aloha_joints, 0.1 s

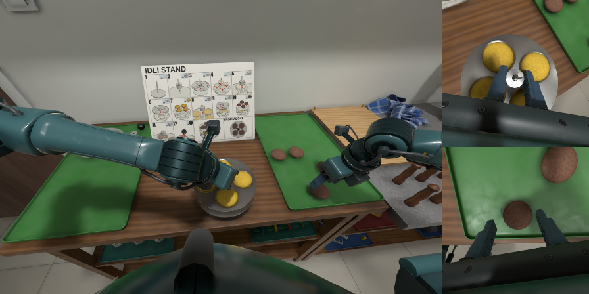R joints 108 85 -120 128 -103 69 35, 365 -340 62, 21 4 -98, 17 -98 0, 64. L joints 93 22 -102 125 -131 66 75, 394 -49 111, 47 -40 -79, -65 -76 0, 26. Torso joints 324. Base. Camera 111 -9 476, 72 -8 -69, -11 -99 0
[1.619, 0.378, -1.774, 2.182, -2.289, 1.146, 1.303, 0.24, 1.879, 1.486, -2.091, 2.242, -1.806, 1.213, 0.617, 0.58, 0.324, 0.000, 0.000, 0.000]

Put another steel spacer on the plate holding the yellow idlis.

[1.597, 0.374, -1.788, 2.176, -2.319, 1.144, 1.309, 0.16, 1.878, 1.486, -2.091, 2.241, -1.807, 1.212, 0.617, 0.58, 0.324, 0.000, 0.000, 0.000]
